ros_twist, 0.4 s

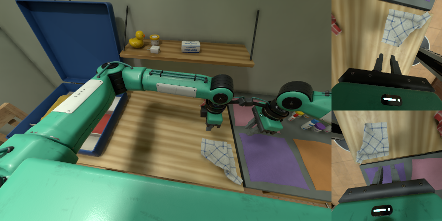R 440 -309 181, 0 9 -100, 100 0 0, 22. L 436 -136 183, 0 -8 -100, -100 0 0, 22. Base. Head 9 52. Camera 128 5 647, 61 10 -78, 15 -99 0

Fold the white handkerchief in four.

right_twist: {linear: {x: -0.006, y: 0.005, z: -0.098}, angular: {x: 0.00, y: 0.00, z: 0.00}}
right_gripper: {position: 0.022}
left_twist: {linear: {x: 0.007, y: -0.016, z: -0.098}, angular: {x: 0.00, y: 0.00, z: 0.00}}
left_gripper: {position: 0.022}
cmd_vel: {linear: {x: 0.000, y: 0.000}, angular: {z: 0.000}}
head: {pan: 0.00, tilt: 0.00}
